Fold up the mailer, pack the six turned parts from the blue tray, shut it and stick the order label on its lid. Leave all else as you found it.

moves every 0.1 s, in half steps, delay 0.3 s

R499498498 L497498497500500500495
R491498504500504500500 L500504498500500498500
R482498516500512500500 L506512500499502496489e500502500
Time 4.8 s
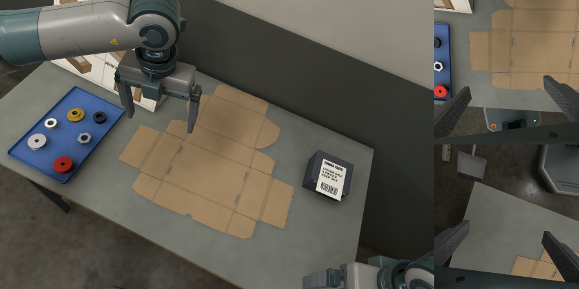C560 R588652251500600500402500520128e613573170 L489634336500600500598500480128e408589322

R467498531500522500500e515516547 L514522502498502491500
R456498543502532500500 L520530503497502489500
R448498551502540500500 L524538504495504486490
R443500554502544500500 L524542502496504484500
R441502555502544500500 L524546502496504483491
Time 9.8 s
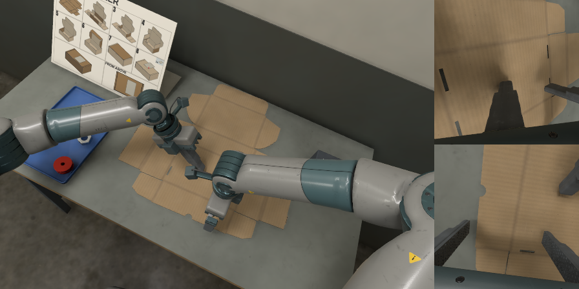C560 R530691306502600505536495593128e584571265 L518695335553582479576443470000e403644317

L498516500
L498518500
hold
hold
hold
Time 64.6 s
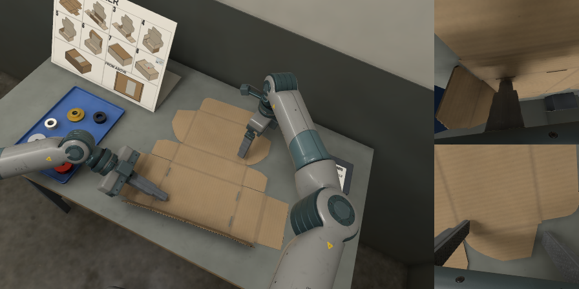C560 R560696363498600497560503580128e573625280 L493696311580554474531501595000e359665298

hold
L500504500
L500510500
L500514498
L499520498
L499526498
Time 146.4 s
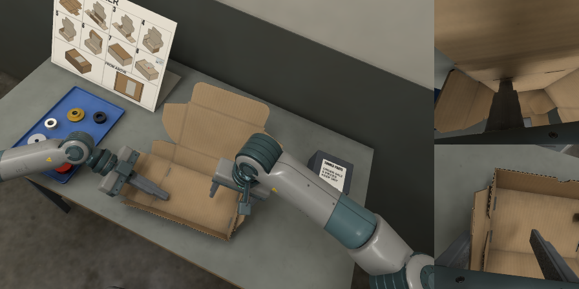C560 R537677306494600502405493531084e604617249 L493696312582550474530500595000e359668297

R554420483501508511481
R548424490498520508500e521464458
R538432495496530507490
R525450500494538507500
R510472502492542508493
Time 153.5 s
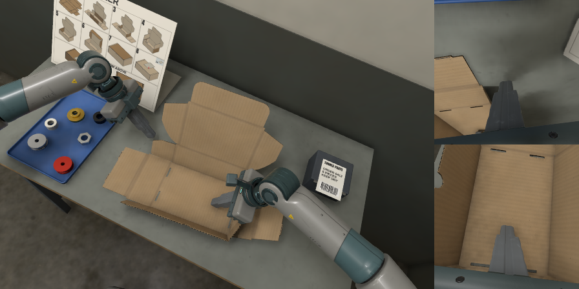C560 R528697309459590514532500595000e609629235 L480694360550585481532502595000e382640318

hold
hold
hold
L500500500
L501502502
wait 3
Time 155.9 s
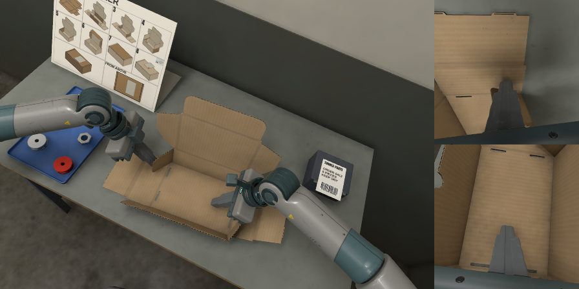C560 R528697309459590514532500595000e609629235 L484694335546588493511502599000e372642315

L559490480495470511500
L552494489496476509500
L542496496496480507500
L527498501
hold
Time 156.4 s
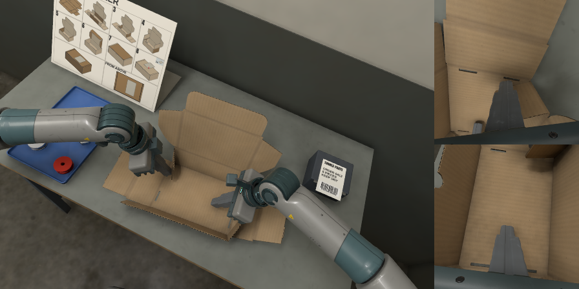C560 R528697309459590514532500595000e609629235 L495692329538592501489504599000e386639318

hold
L502500500
hold
hold
L491500502500508502500
L481500503500516502500
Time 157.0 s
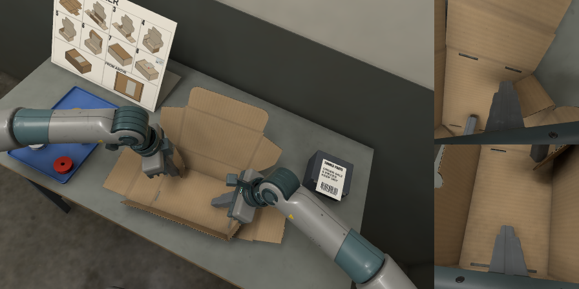C560 R528697309459590514532500595000e609629235 L498692329536593502484505599000e390639319

L465502508500526506500
L450504512502534509500
L435504510500536516500
L423504509497536522500
L418504504494534523500
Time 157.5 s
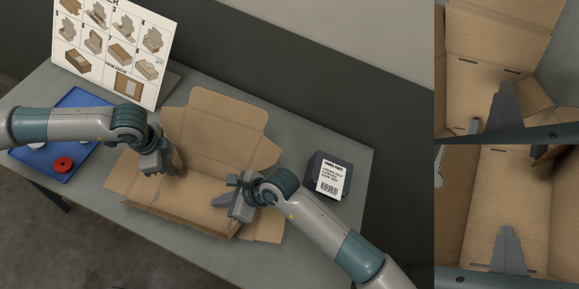C560 R528697309459590514532500595000e609629235 L495692330535594499493504600000e388637319

L415504501494530525500
L414502488494528523500
L416500474497526522500
L420500459498524518500
L425500452498520516500
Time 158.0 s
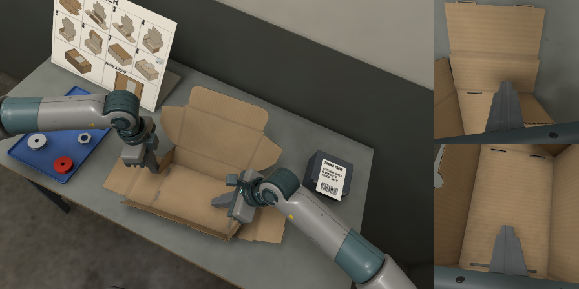C560 R528697309459590514532500595000e609629235 L481693331520598490515507599000e384632320

L438500445498516514500
L447500441499512510500
L455502435502508509500
L460502430502506507500
L469502426502504507500
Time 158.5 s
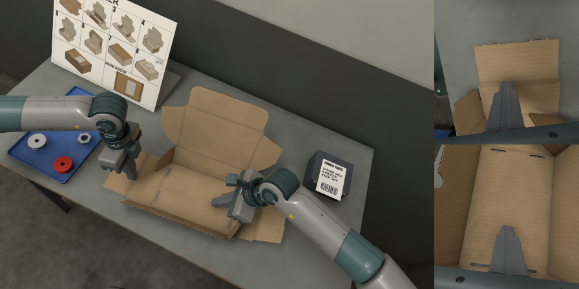C560 R528697309459590514532500595000e609629235 L466693322507599487528510595000e377630319

L480502423501504504500
L496500418501502502500
L511498418502502500500
L523498425502500499500
L529502441502500499500
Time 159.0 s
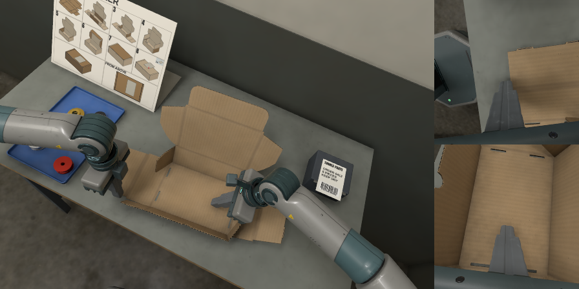C560 R528697309459590514532500595000e609629235 L460693308503599489531510595000e374631319

L535506476503500497500
R496526501 L540508512503502495500
L538508547504504493500
L532506570504508491500
L532504576502518486500
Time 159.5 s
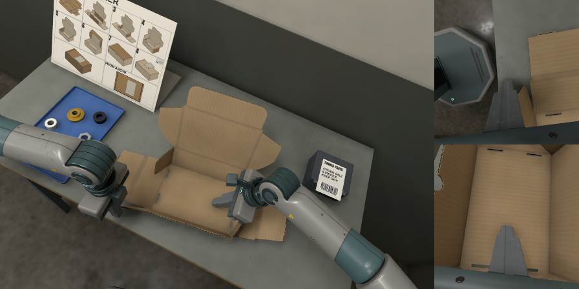C560 R529697309460591514532500595000e609629235 L464694297503600492531507595000e380633319

L535508575500526484500
L545506565497532481500
L555502553497536481500
L565494535497540479500
L574488517499540479500
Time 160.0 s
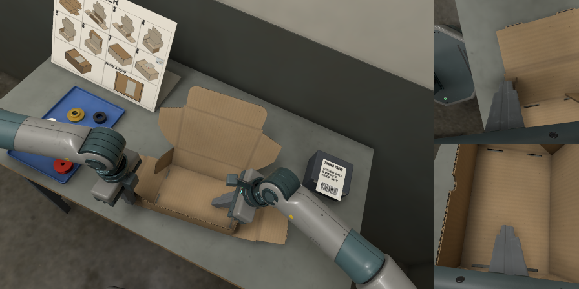C560 R529697309460591514532500595000e609629235 L471694309511599492541503591000e379633319

L577486499501540482500
L574488486502536484500
L562492476503532488500
L550494474504524493500
L532496479
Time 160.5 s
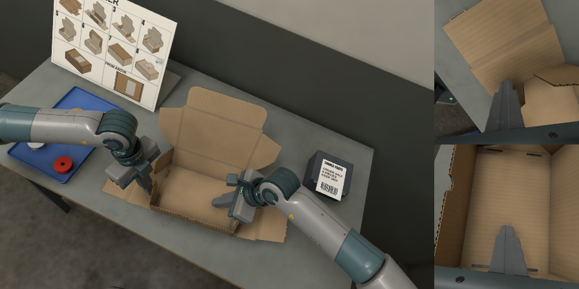C560 R529697309460590513532500595000e609629235 L484693314521597486564498577000e387634320

L516498487502508499500
hold
L500500498
hold
hold
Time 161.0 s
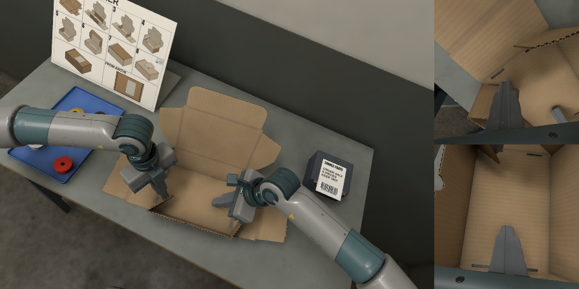C560 R529697309459590513532500595000e609629235 L492692310522596485573494568000e393634320

hold
hold
L487502511500498500500
L476504521503498503500
L459504531504498507500
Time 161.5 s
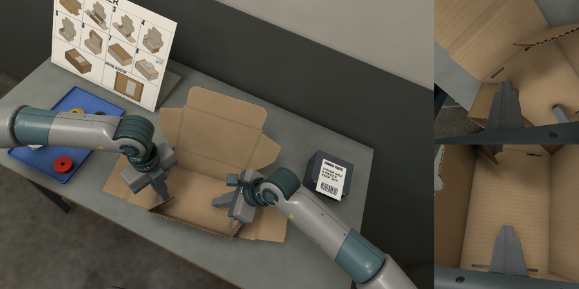C560 R529697309460590513532500595000e609629235 L492692310522596485573493567000e393634320

L450504535508502510500
L440500532510514509500
L433498528512526509514
L434496524513536507507
L438496524513540505500
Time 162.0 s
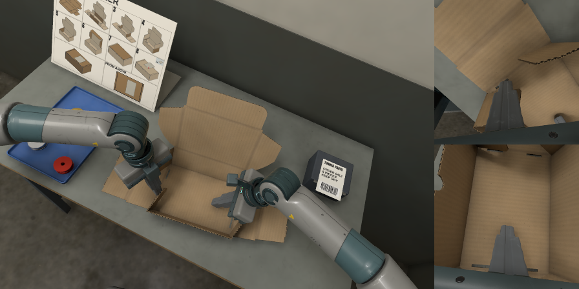C560 R529697309460590514532500595000e609629235 L485692315518598488574494567000e388632320

L447496524512542503504
L451494523510542502517
L454494526510542502500
L458494527508544500509
L464494528508544500500
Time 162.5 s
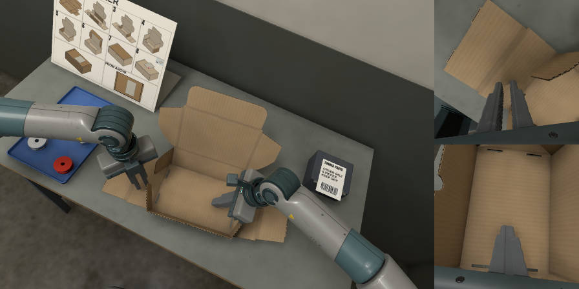C560 R529697309460590514532500595000e609629235 L474691320513599493589492544021e381628320

L468494529508544500512
L470498528508542500500
L472502528508542500516
L475508527508544502500
L479514528508544502517
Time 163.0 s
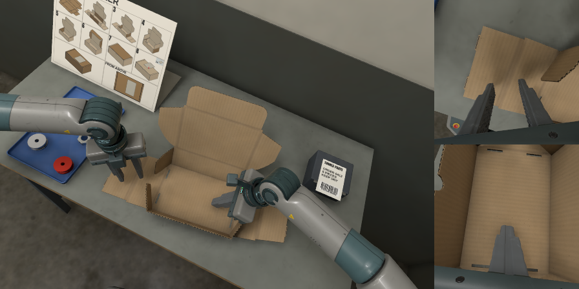C560 R529697309460590514532500595000e609629235 L467690325511599495598490516042e375625320

L481522526505544503500
L483526525505542503509
L488528522505538503500
L491526518503530503500
L495520511501520502500
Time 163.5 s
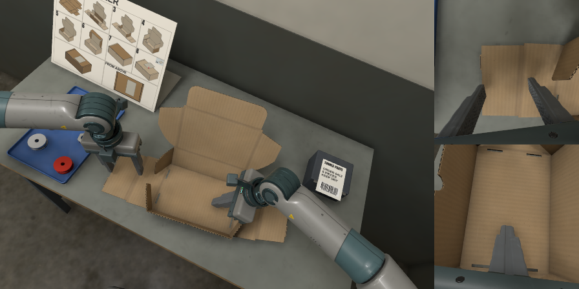C560 R529697309460590514532500595000e609629235 L462693330508600497599491486084e373625320

hold
L499504504502504500500
hold
hold
hold
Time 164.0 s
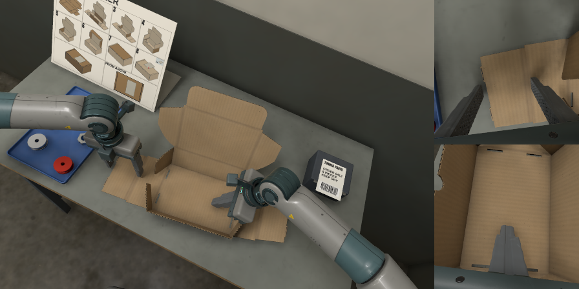C560 R529697309460590514532500595000e609629235 L461697332506600497596493472084e374626320

L496502484500502500500
L493502471500504500500
L493504471
hold
L498502493500502500500
hold
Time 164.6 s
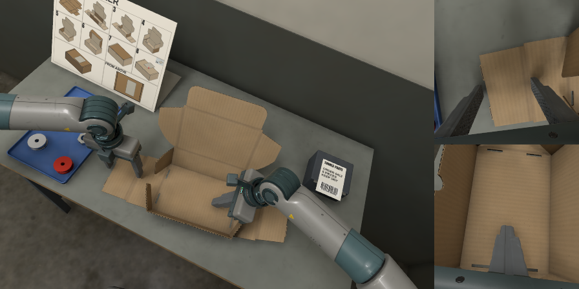C560 R529697309460590514532500595000e609629235 L461697330506600498595493471084e373626319

hold
hold
L500502500
L500504500e503494503
L500506502
L498506501
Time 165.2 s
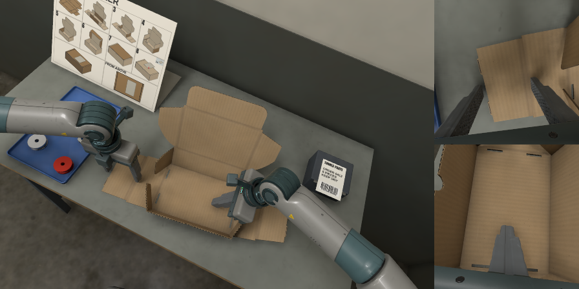C560 R529697309460590514532500595000e609629235 L461697328506600498595493470084e372626319

L498506501
L498508501
L498508501
L500500500
hold
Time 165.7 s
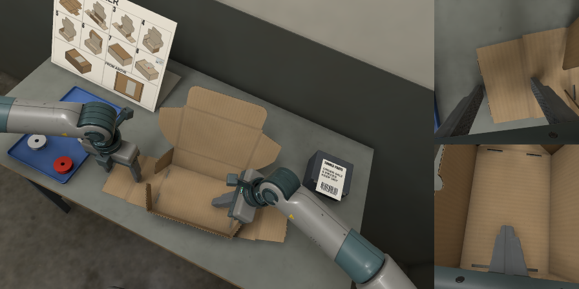C560 R529697309460590514532500595000e609629235 L461698328506600498595493470084e372626320

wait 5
L502500500
L504502501
L506502500
L509502498
L509502498
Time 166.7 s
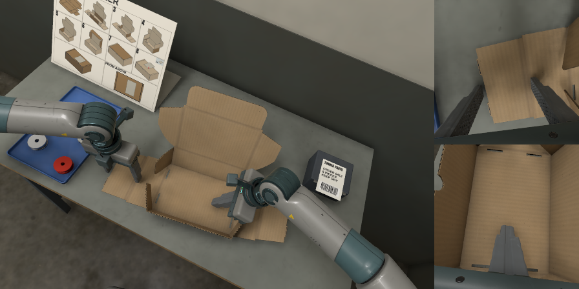C560 R529697309460590514532500595000e609629235 L461698328506600498595493470084e373626320

L506502500500500500500
hold
hold
hold
L502502499
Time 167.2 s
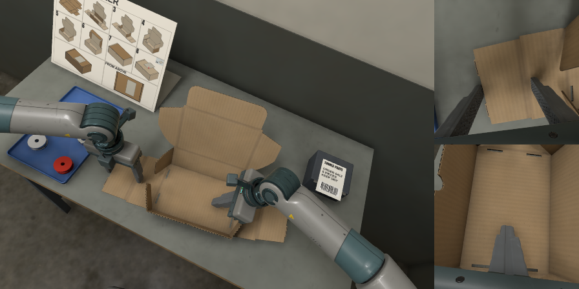C560 R529697309460590514532500595000e609629235 L462698328506600498595494470084e374626320

L504502499
hold
L507500498
hold
hold
hold
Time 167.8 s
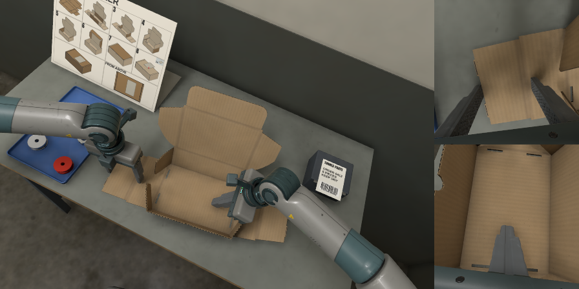C560 R529697309460591514532500595000e609629235 L462698328505600499595495470085e375626320

L507500498
hold
L507502498
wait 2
L507500498503502497500
L509500498506502493500
L508498500510500492500
L508498500511500490500
L509498498513500491500
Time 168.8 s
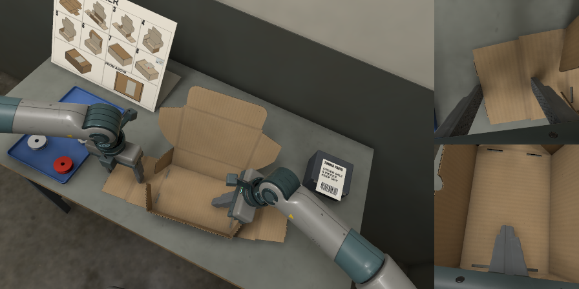C560 R529697309460591514532500595000e609629235 L462698328505600500595495470085e375626320

L509498498513502491500
L509498498513502491500
L509498498511500490500
L509498498511500490500
L509496496511500490500
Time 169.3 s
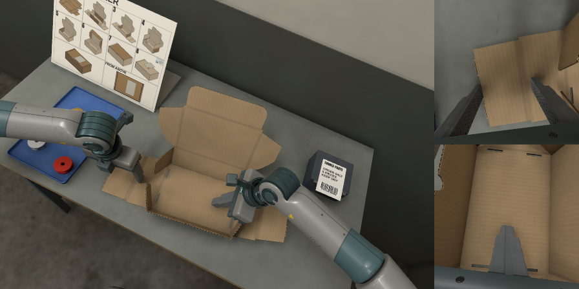C560 R529697309460591514532500595000e609629235 L462698328508599508595495470085e372626319

hold
L509498496
L509498496501502496500
hold
hold
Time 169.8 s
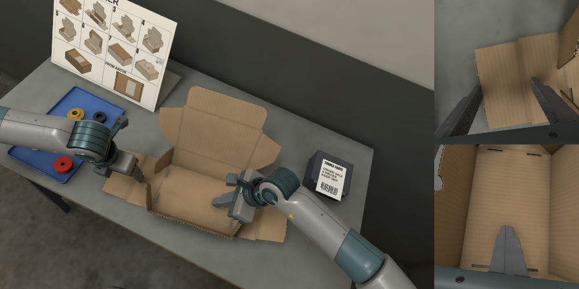C560 R529697309460591513532500595000e609629235 L462697328512598516595493470085e370627319

hold
L509500496503502495500
L507498496508502494500
L507498496510500492500
L507498496511500490500
L507498496511500490500
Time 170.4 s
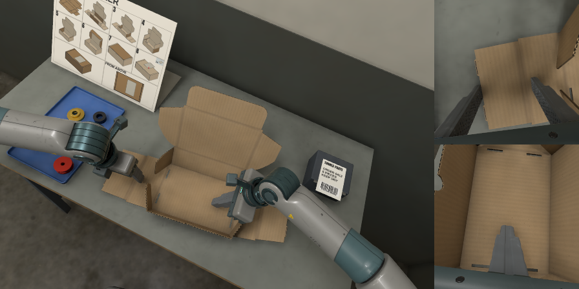C560 R529697309460591513532500595000e609629235 L462697328512598517595494470086e370627319

L505498495511500490500
L505496495511500490500
L505496495511500490500
L506496493510500492500
L506498493510500492500
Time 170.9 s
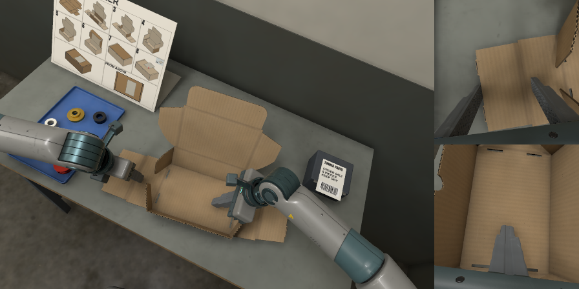C560 R529697309460591514532500595000e609629235 L462697328516595526595492470085e367628318

hold
hold
hold
hold
hold
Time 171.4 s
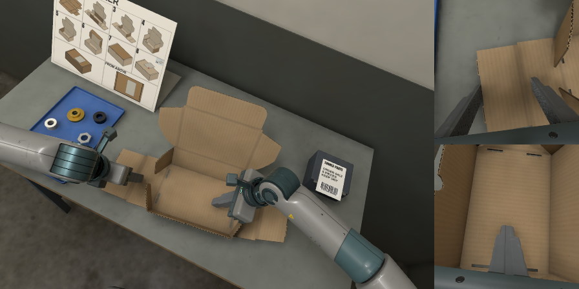C560 R529697309460591513532500595000e609629235 L462696328519592533595491470085e366629317

L505500495501500496500
L505500495505500495500
L505500495508500494500
L505500495510500492500
L505498495510500492500
L505498495510500492500
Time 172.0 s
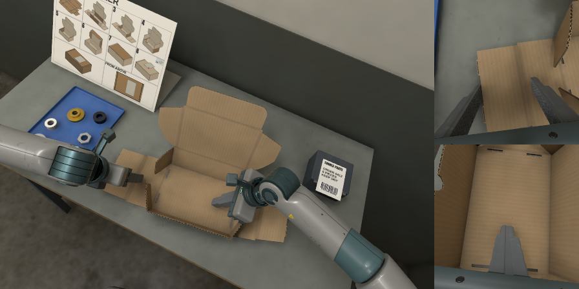C560 R529697309460591513532500595000e609629235 L462696328520591536595491470085e365630317

L505498495508500492500
L506498493508500492500
L506498493510500492500
L506498493510498492500
hold
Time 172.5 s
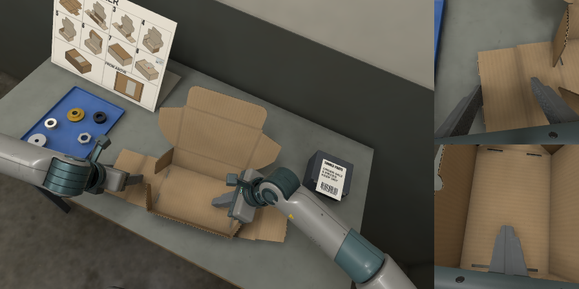C560 R529697309460591513532500595000e609629235 L462696328523587543595489470085e364633316

hold
hold
hold
hold
L504496493495500495500
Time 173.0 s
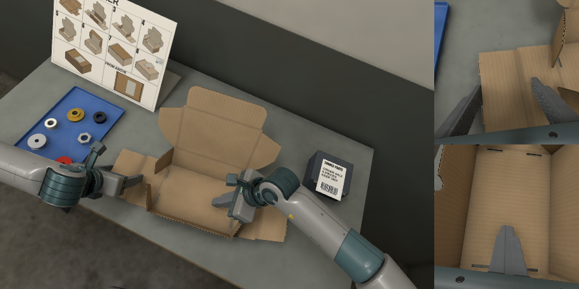C560 R529697309460591513532500595000e609629235 L462696328525584548595488471085e363634315

L504494493494500492500
L504490493492500490500
L503490495490498489500
L505488497490498489500
L505488497491498487500
L505488497493498488500
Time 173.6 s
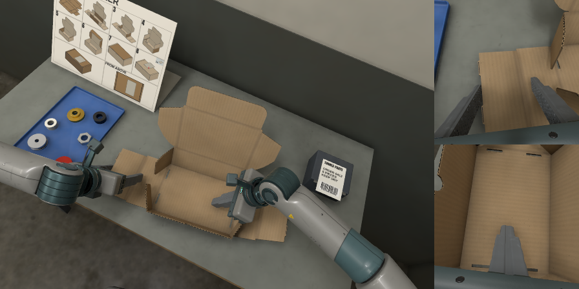C560 R529697309460591513532500595000e609629235 L462694328528584546595484472085e361634314

L505488497492498490500
L505492497494498492500
hold
hold
hold
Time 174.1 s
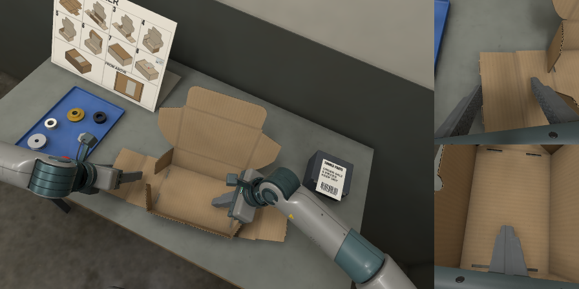C560 R529697309460591513532500595000e609629235 L463692328533584543594477475085e357633313

L505494495497500495500
L507490496494500492500
L507486498492500490500
L505486497490500489500
L507484498490500489500
L507484498490500489500
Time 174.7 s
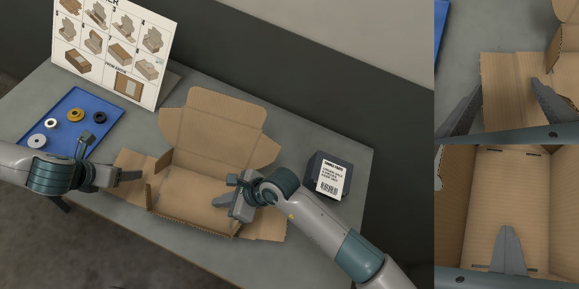C560 R529697309460591513532500595000e609629235 L463691328534584542593474476085e356633313

L507484498492500490500
L507484498492502490500
L505488497
hold
hold
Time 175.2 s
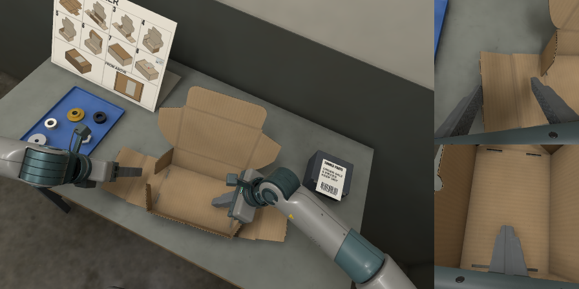C560 R529697309460591514532500595000e609629235 L463688328539584537592467477085e352632312

hold
hold
L504494499495500497500
L507488498493502496500
L509482496491502496500
L509480496489504495500
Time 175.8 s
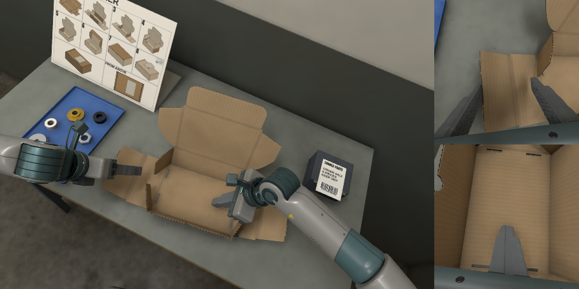C560 R529697309460591514532500595000e609629235 L464687328541584535591465477084e351631311

L509480496489504495500
L509480496489504495500
L509480496489504495500
L509480498491504496500
L507486498493502496500
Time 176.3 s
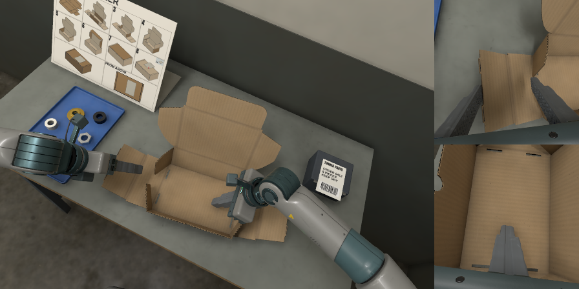C560 R529697309460591514532500595000e609629235 L465683327544585529590461478084e351628311

hold
hold
L500498500
hold
hold
